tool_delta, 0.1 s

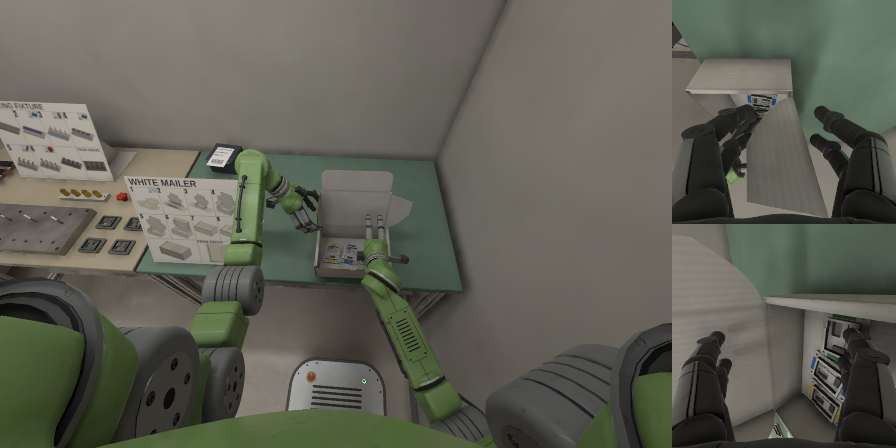R 118 694 407, 5 59 81, -3 81 -59, 126, tips 18 -74 147, 18 74 147, -18 74 147, -18 -74 147. L -64 642 461, 57 82 -3, 6 -1 100, 67, tips 19 41 147, 18 -42 147, -18 -45 147, -18 41 146. Base. Head 4 56. Camera 1645, 0 83 56, 100 0 0

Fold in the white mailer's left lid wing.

R504514511502500500500t500500500i500518491m500514493r500500501 L526483475500525500499t500500500i500501500m500506500r500501500 B500500500 E500500
